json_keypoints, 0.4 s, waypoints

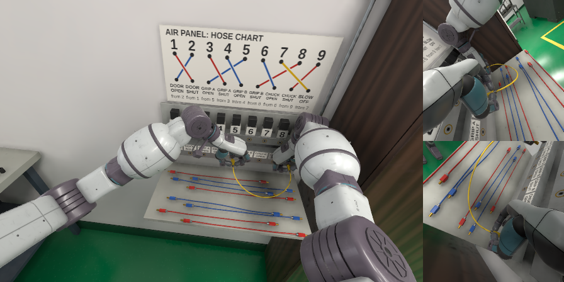R 959 -146 99, 35 -39 -85, -22 85 -48, 0, tips 26 46 132, 28 73 135, 9 55 78. L 792 58 169, 22 -1 -98, -50 86 -12, 0, tips 25 -44 133, 27 -72 135, 9 -56 80. Base. Camera 276 -102 708, 70 35 -63, 48 -88 4
{"right": {"points": [917.6, -98.7, 201.3, 961.4, -154.5, 104.0, 957.1, -137.5, 94.4], "thumb": [25.8, 46.0, 132.4], "index": [27.6, 73.0, 135.4], "middle": [8.8, 55.5, 78.3]}, "left": {"points": [766.0, 59.7, 285.7, 787.1, 66.6, 167.4, 797.1, 49.4, 169.8], "thumb": [24.6, -44.1, 133.4], "index": [27.3, -71.5, 135.1], "middle": [8.7, -55.6, 79.6]}, "base": [0.0, 0.0, 0.000]}

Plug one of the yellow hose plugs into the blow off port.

{"right": {"points": [918.6, -99.6, 197.6, 962.3, -155.4, 100.2, 958.0, -138.4, 90.6], "thumb": [26.6, 53.0, 129.2], "index": [28.7, 65.3, 131.3], "middle": [8.8, 55.5, 78.2]}, "left": {"points": [766.1, 59.5, 285.5, 787.2, 66.5, 167.2, 797.2, 49.3, 169.6], "thumb": [24.6, -46.5, 132.4], "index": [28.0, -67.6, 133.0], "middle": [8.7, -55.5, 79.7]}, "base": [-0.1, 0.0, 0.000]}
